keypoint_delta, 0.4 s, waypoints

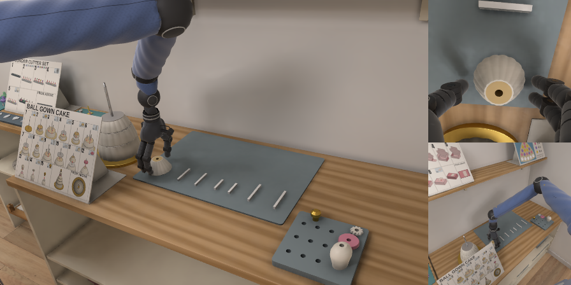R -285 744 1233, -6 100 4, -52 0 -86, 99, tips 0 -62 177, 15 61 178, -15 60 178. Base. Camera 788, -5 49 87, 100 10 0

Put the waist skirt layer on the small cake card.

R501514499502499506497500498t500500500i500500500m500500500 B500500500
